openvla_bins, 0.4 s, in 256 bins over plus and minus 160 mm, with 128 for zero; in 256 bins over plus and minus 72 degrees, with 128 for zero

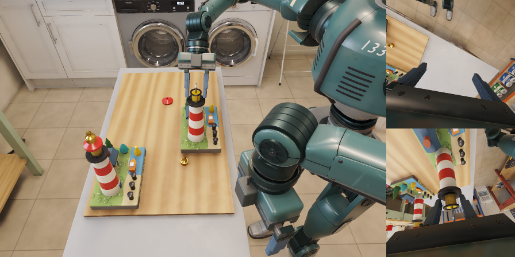R 9 -106 823, -4 99 14, 100 5 -7, 43. L 112 152 472, 1 69 72, 27 69 -67, 110. Base. Camera 1595, -1 -69 -72

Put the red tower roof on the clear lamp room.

124 100 140 128 126 126 99 128 128 128 128 128 128 255 128 128 128
